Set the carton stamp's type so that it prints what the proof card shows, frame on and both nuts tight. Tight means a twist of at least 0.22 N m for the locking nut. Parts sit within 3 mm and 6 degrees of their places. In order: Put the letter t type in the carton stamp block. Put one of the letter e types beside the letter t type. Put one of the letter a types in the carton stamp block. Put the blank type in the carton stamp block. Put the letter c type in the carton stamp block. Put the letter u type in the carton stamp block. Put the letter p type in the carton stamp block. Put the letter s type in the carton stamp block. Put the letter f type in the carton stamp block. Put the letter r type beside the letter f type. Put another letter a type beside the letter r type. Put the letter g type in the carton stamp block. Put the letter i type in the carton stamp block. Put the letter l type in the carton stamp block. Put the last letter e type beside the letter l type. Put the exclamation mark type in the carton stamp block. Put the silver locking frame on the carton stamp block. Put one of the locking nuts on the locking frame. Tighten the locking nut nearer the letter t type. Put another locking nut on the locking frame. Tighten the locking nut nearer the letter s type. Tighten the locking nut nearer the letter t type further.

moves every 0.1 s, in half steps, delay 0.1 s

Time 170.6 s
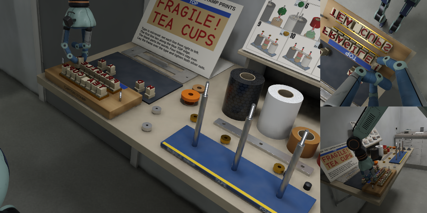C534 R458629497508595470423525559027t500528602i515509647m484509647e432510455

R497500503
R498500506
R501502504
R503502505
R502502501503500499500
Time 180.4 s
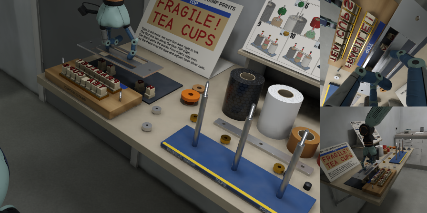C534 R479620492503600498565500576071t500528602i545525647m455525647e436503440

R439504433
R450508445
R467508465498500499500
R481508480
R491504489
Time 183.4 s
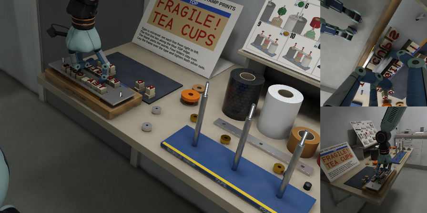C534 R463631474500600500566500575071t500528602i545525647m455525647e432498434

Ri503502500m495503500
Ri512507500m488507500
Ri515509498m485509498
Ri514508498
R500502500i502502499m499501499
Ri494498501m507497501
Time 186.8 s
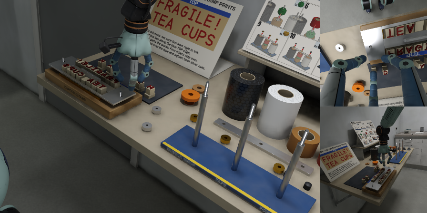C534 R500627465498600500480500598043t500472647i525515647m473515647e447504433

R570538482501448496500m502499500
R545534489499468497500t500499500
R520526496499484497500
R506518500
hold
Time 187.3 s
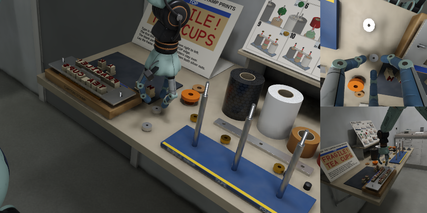C534 R517636460499600499441500581040t500472646i524514647m476514647e460513435

hold
R500500500
hold
R500500500500498500500i499500500
R498502499500482500500t500506499i491495497m509495497
R498506499500466500500t500503501i498499500m502499500
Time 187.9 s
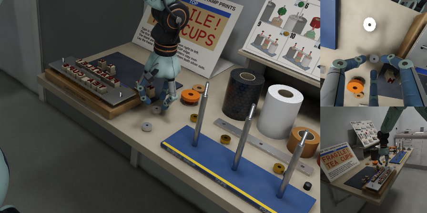C534 R517637460500600499440500580040t500472646i524514647m476514647e460514435

R498512499500464500500t500508497i488493495m512493495
R498518499500472500500t500499501i502501501m498501501
R498520499500484500500
R500520500
R500514500
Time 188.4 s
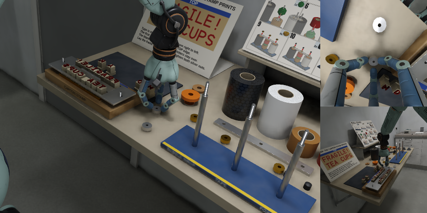C534 R516640460499600499422500562028t500476646i519511645m481511645e461515436

R500508500
hold
R500502500
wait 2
Rt500505500i496498500m504498500
hold
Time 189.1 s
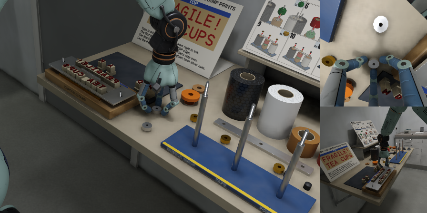C534 R516642460500600499422500562033t500475647i521512646m479512646e462516437

Rt500506500
Rt500503499i497498499m502499499
Rt500510496i488493495m511494495
Rt500513494i484491492m515491492
Rt500509496i488493494m512493495
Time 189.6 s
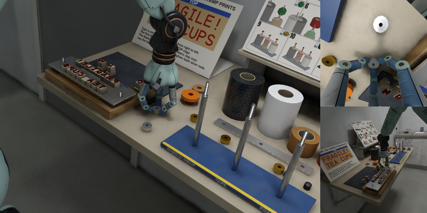C534 R516642460500600499422500562023t500481646i517510646m483510646e462516437

R500494500t500510496i488493494m512493494
R500484500t500509496i490494495m511494495
R496470499500496500500t500508496m510494495
R492458500500492500500t500507497i491495496
R473454498500478500500i492495496m509495496
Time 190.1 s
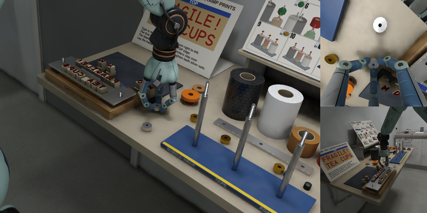C534 R516639460500600499421500561021t500482646i516509646m484509646e461514436

R453452498500462500500
R438454498500448500500t500507497
R430460497500440500500
R428472497499438502500
R432486496499442502500t500508497i490494495m510494495
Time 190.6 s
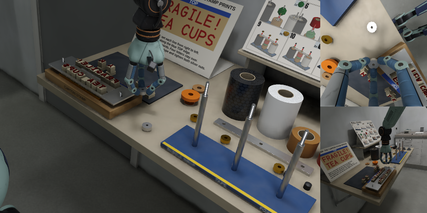C534 R503627459500600500404501528021t500482646i516509646m484510646e447504431

R449496497499456502500t500509496i489493494m512493494
R465500498500472500500i488493494
R484502499500486500500
R494504498i489494494m511493494
R500504500
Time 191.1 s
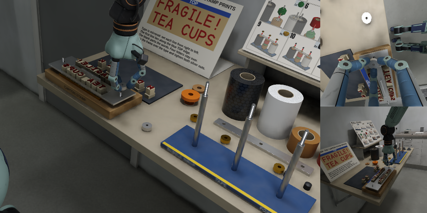C534 R491625459500600499400500493021t500482646i516509646m484509646e440499429

hold
hold
hold
R500500500500498500500
R499502497500492500500
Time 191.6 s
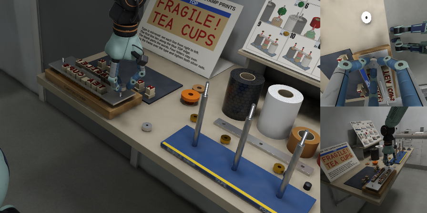C534 R491626459500600499400500492021t500482646i516509646m484509646e440500429

R497504497500488500500
R498506499500488500500
R500508500500488500500
R500508500500486500500
R500508500500486500500
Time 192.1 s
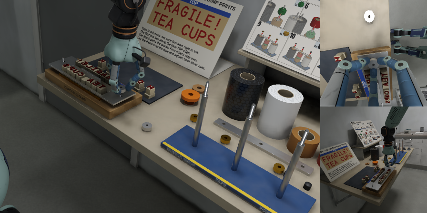C534 R491628458500600499402500482021t500482646i516509645m484509646e440500429

R500508500500488500500
R500508500500490500500
R500506500500490500500
R500506500500492500500
R500506500500494500500
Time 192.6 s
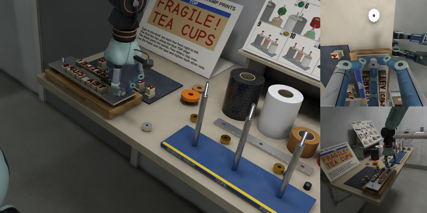C534 R491629458500600499404500471021t500482646i516509646m484509646e442501430

R500504500
hold
Rt500510495i489492494m513493493
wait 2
R500502500500516500500t500511495i487492493m514492492
R500502500500536500500i486492493m515491492
R500502500500560500500t500512495i485492492
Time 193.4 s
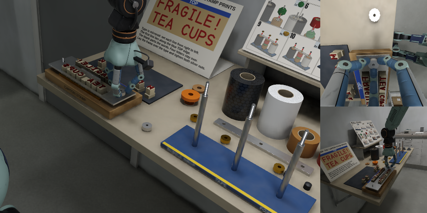C534 R491630458500600499403500474020t500482646i516509645m484510645e442501431

R500500500500580500500
R500500500500598500500m514490492
R500502500500606500500
R500502500500612500500
R500502500500612500500t500510495i486493493m513490493
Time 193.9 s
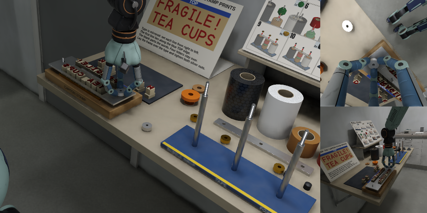C534 R490630458500600499413500549020t500482646i516509645m484510645e442501431

R500502500500614500500m512490493
R500502500500612500500i487494493
R500502500500614500500
R500502500500612500500t500511495i486493493m513490493
R500502500500612500500i485492492m514490492
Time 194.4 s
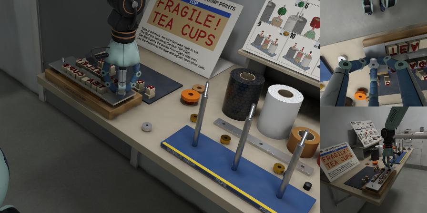C534 R490630459500600499499501600020t500482646i516509645m484510645e442501431

R500502500500612500500t500512495i484492492m515489492
R500502500502612501500
R500502500502614501500
R500502500500612500500m514489491
R500502500500612500500t500511495i485493493m513490492
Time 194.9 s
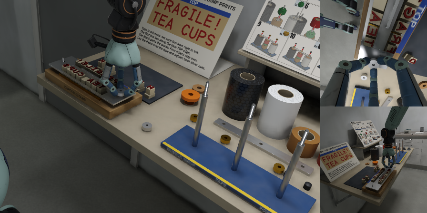C534 R490630459500600499586500551020t500482646i516509645m484510645e442501431

R500502500500614500500t500510495i486494493m512490493
R500502500500614500500
R500502500500614500500i487494494
R500502500500614500500
R500502500500614500500t500511495i486493493
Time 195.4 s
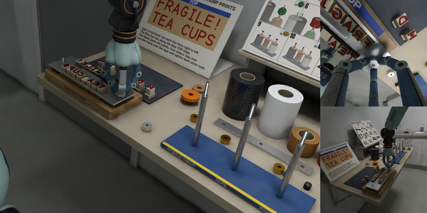C534 R490630459500600499587500451020t500482646i516509645m484509645e442501431

R500502500500612500500m513489492
R500502500500614500500
R500502500500612500500
R500502500501614498500
R500502500501610498500
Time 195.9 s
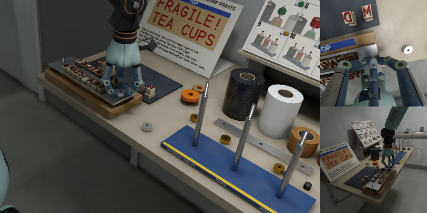C534 R491630459499600499500499400020t500482646i516509645m484509645e443501431

R500502500500594500500
R500502500500572500500
R500502500500540500500
hold
hold
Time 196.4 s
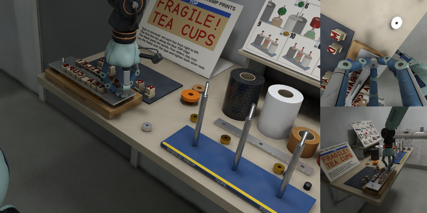C534 R491630459500600500432500427020t500482646i516509645m484509645e442501431

R500502500500498500500t500508497i489494495m510492495
R500500500500494500500t500503499i496498499m504497499
R500500500500484500500t500499500i501501500m499500500
R500502500500472500500t500497500i503502500m497502500
R500502500500448500500t500496500i504502500m497502500
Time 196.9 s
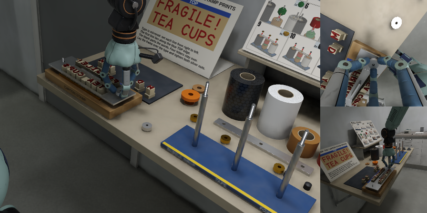C534 R491630458500600500435500424022t500481646i516510646m483509646e442501430

R500500500500422500500i503501500
R500498500500402500500m499501500
R500498500500392500500t500498500m499501500
R499500502500388500500i501501500m498501500
R499500502500388500500t500498500
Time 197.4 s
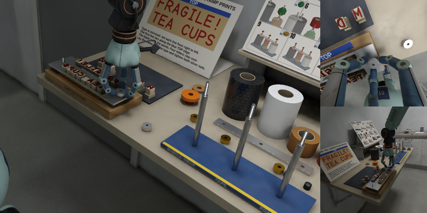C534 R490630458500600500503500400030t500477646i520511646m480511646e442501431

R500500500500386500500i502501500
R500500500500388500500
R500500500500388500500
R500500500500388500500
R500500500500390500500
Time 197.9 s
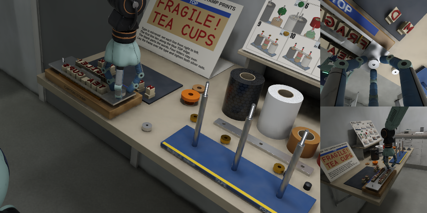C534 R490630459500600499589500454034t500475646i522512646m479512646e442501431

R500500500500388500500
R500500500500386500500
R500500500500386500500
R500500500500388500500
R500500500500388500500
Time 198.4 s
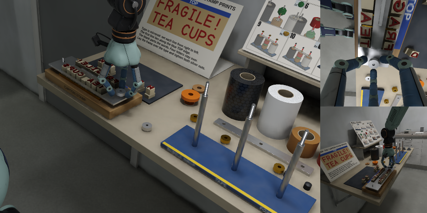C534 R490630459500600499584500554034t500475646i522512646m479512646e442501431

R500500500500388500500
R500500500498386499500
R500500500498388499500
R500502500500388500500
R500502500500388500500
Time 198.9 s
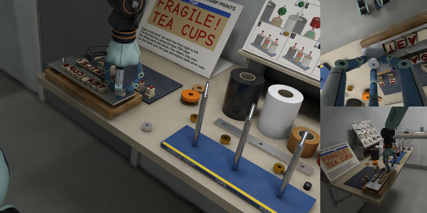C534 R490630459500600499494501600034t500475646i522512646m479512646e442501431

R500500500500386500500
R500498500500386500500
R500500500500386500500
R500500500500388500500
R500500500500392500500
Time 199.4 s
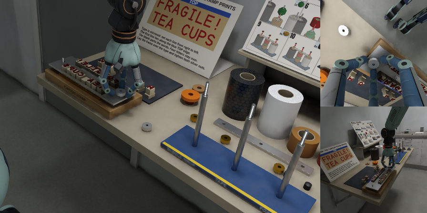C534 R490630459500600500410500544034t500475646i522512646m479512646e442501431

R500500500500406500500
R500500500500428500500
R500500500500458500500
hold
hold
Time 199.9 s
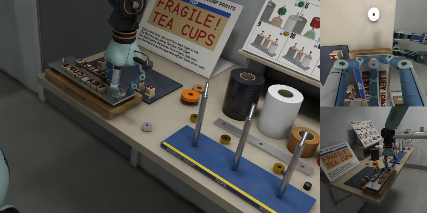C534 R490630459499600499404499471034t500475646i522512646m479512646e442501431

hold
R500500500500504500500t500504500i497498500m503498500
R500500500500508500500
R500500500500520500500t500504500
R500500500500534500500t500504500i497498500m503498500
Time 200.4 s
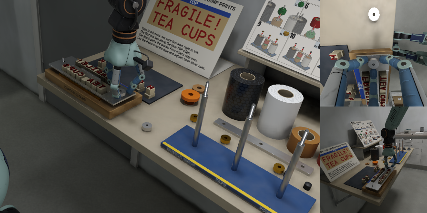C534 R490630459500600499404499473029t500478646i520511646m480511646e442501431

R500500500500558500500i497498500
R500500500500580500500t500506498i493496497m507496497
R500500500500598500500t500512494i484492492m516491492
R500500500500608500500t500516491i480489488m520488487
R500500500500612500500t500514492i483491490m517488489
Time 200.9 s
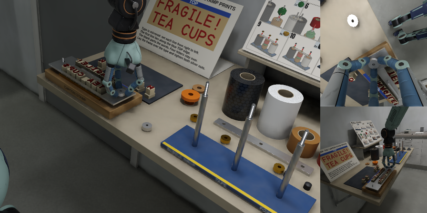C534 R490630459500600500405500532021t500481646i517509645m484510646e442501431

R500500500500612500500m516488490
R500498500500610500500t500514493i483491490m516487490
R500498500500610500500t500517492i480489488m519486487
R500498500500612500500t500518491i478488487m520485486
R500498500500614500500
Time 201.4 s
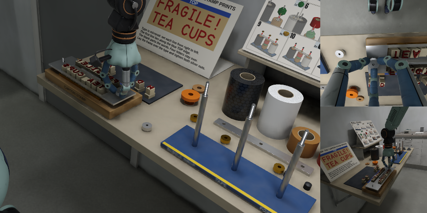C534 R491631459500600499480501598020t500482645i516509645m485510645e442501431

R500498500500614500500i479489487
R500498500500612500500t500517491i480489488m519485487
R500498500500614500500
R498498499502614501500i482489489m518485488
R498500499502614501500
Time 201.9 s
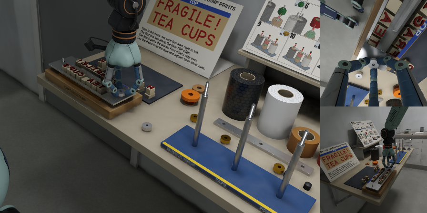C534 R491631459500600499575501566019t500482645i515509645m485509645e442501431

R500500500500612500500
R500498500500612500500t500516492i483489489
R498498499500612500500m518486488
R498500499500614500500
R500500500500612500500
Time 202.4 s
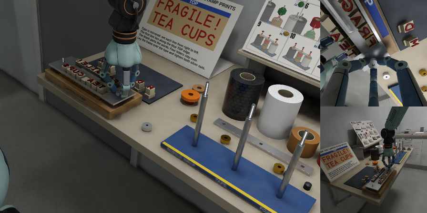C534 R491631459500600499595500468020t500482645i515509645m485509645e442501431

R500498500500612500500
R499498502500612500500
R499500502500612500500
R499500502501612498500
R500498500501612498500i484489490m517485488
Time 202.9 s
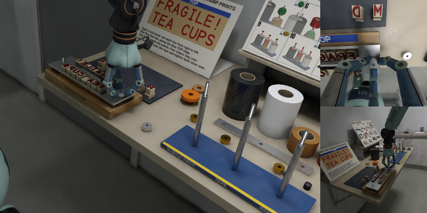C534 R490631458499600499519499402020t500482645i515509645m484509645e443501431

R500498500500608500500
R499500502500592500500
R499500502500572500500
R502498501500542500500
hold
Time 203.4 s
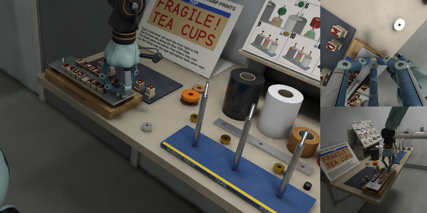C534 R490631459500600500435500424020t500482645i515509645m484509645e442501431

hold
hold
R499500502500496500500t500508497i492494496m509492495
R499500502500494500500t500501500i499500500m501500500
R502498501500486500500t500498500i502501500m498501500
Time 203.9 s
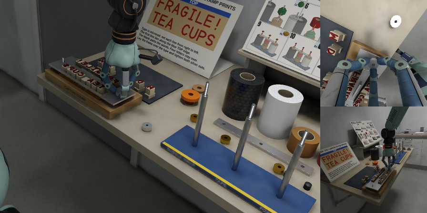C534 R490631459500600500431499428020t500481646i516509645m484509645e442501431

R502500501500472500500t500496500i503502500m497502500
R500500500500448500500
R500500500500422500500t500498500
R500500500500404500500m499501500
R500500500500392500500t500499500i502500500m498501500
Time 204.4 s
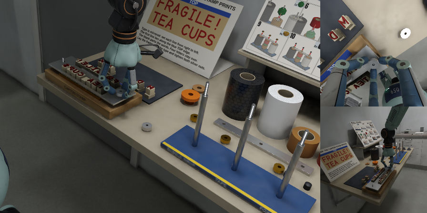C534 R490631459500600499472499404028t500477646i519511645m481511646e442501431

R500500500500388500500t500498501i502501501m498501501
R500500500500386500500i503501501m498501501
R500500500500386500500
R500500500500388500500t500499500
R500500500500388500500m499501500
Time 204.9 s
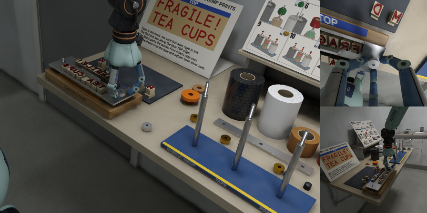C534 R490631459500600499569499427033t500476647i521512646m479512646e442501431

R500500500500386500500
R500500500500386500500
R500500500500388500500
R500500500499388502500
R500500500499386502500
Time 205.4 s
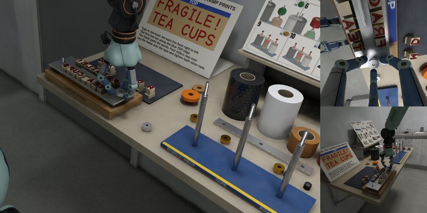C534 R490630459500600499597500525034t500475647i521512646m478513646e442501431

R500500500500388500500
R500500500500386500500
R500500500500386500500
R500500500500388500500
R500500500500386500500
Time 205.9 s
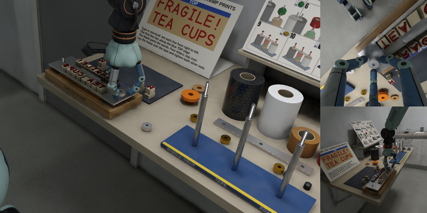C534 R491631459500600499527501596034t500475647i521512646m478513646e442501431

R500500500500386500500
R500500500500388500500
R500500500500388500500
R500500500500386500500
R500500500500386500500
